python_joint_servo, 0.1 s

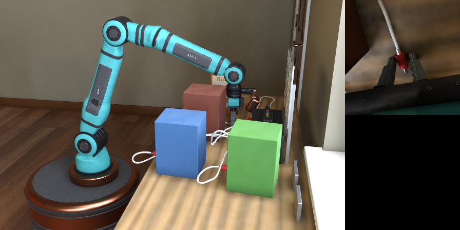R joints 19 15 97 0 68 -6, 745 -230 15, 0 0 -100, 21 98 0, 28. Base. Camera 431 -1886 717, 3 93 -37, 100 -3 -2
arm.servo_j([0.324, 0.254, 1.698, 0.000, 1.188, -0.111])
arm.gripper.move(0.028)
base.move(0.000, 0.000, 0.000)

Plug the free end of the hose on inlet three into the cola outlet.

arm.servo_j([0.310, 0.246, 1.708, 0.001, 1.178, -0.102])
arm.gripper.move(0.026)
